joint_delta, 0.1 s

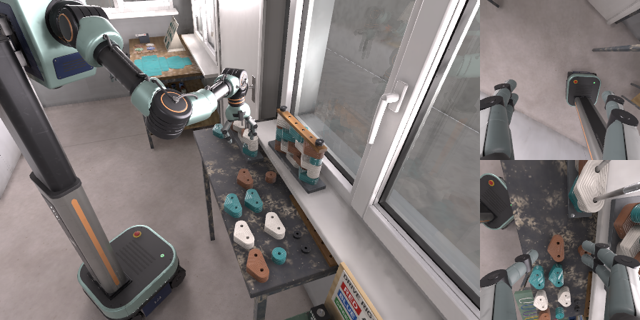R joints -9 61 105 56 -85 48, 406 -481 176, 7 -5 -100, 82 -56 9, 67, tips 0 -43 145, 12 42 147, -12 42 147. L joints 5 23 112 25 -115 99, 424 326 177, 0 0 -100, 0 -100 0, 126, tips 0 75 145, 12 -74 147, -12 -74 147. Torso joints 945. Base. Camera -296 -1039 782, 61 49 -62, 62 -78 0

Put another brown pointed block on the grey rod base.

R462503446517554460501t500500500i500500500m500500500 L499500501500500500500 B500500500
